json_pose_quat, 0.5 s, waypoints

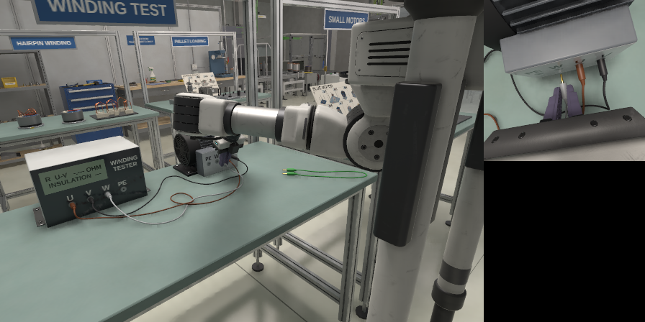R 872 -103 58, 43 0 -91, 0 -100 0, 11. Base. Camera -5 483 442, 74 -57 -34, -62 -78 -5
{"arm": {"position": [0.872, -0.103, 0.058], "rotation": [0.002, -0.976, 0.000, -0.218], "gripper": 0.011}, "base": [0.000, 0.000, 0.000]}

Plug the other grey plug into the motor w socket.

{"arm": {"position": [0.879, -0.102, 0.060], "rotation": [0.000, -0.977, -0.001, -0.212], "gripper": 0.000}}
